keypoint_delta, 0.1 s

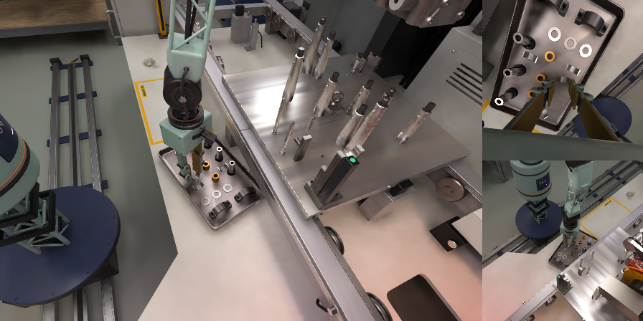R -100 686 477, 0 100 0, -56 0 -83, 35. Base. Camera 727, 7 79 61, 100 -9 0

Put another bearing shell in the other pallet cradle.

R501477500497501496502501503
